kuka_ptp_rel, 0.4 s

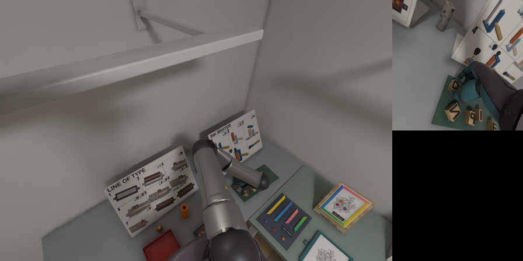R joints 17 97 -51 94 -44 -74 47, 379 -334 31, 0 0 -100, 100 -1 0, 13, tips 15 27 125, 15 68 125, 7 43 74, -10 40 66, -22 39 59. Torso joints 882. Base. Camera 17 116 973, 65 -32 -69, -44 -90 0

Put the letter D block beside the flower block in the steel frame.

PTP_REL {A1 -0.19, A2 -0.63, A3 -0.31, A4 0.67, A5 -0.43, A6 -0.30, A7 0.14}
GRIP(0.0)
SET_thumb({thumb_x 0.6, thumb_y 9.7, thumb_z -2.6})
SET_index({index_x 0.5, index_y -9.5, index_z -2.3})
SET_middle({middle_x 0.1, middle_y -0.1, middle_z -4.4})
SET_ring({ring_x 0.1, ring_y -0.1, ring_z -4.4})
SET_little({little_x 0.8, little_y -0.1, little_z -2.3})
